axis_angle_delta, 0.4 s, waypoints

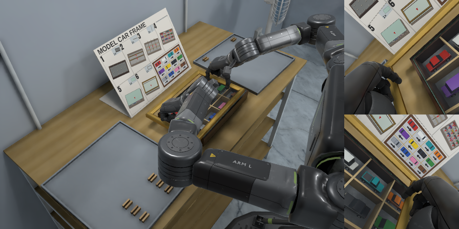R 434 -365 82, -3 -13 -99, 97 -24 0, 54, tips 18 0 124, 17 93 126, 6 44 73, -10 40 65, -21 39 59. L 508 -73 81, 3 14 -99, -97 24 0, 54, tips 18 0 125, 17 -94 126, 6 -44 72, -10 -40 65, -21 -39 58. Base. Camera 206 600 868, 29 -64 -71, -92 -40 -1

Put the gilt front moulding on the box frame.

right position: -1.6 -5.2 -1.5; rotation: -0.79 0.12 -0.61 0.5; gripper: 5.3; thumb: -0.3 0.0 0.0; index: -0.2 -0.1 0.0; middle: 0.0 0.0 0.1; ring: 0.0 0.0 0.0; little: 0.1 0.0 0.0
left position: -1.5 -4.6 -1.6; rotation: 0.50 -0.22 0.84 0.4; gripper: 5.4; thumb: -0.3 0.0 0.0; index: -0.2 0.0 0.0; middle: 0.0 0.0 0.0; ring: 0.0 0.0 0.0; little: 0.0 0.0 0.0
base: 0.0 0.0 0.0
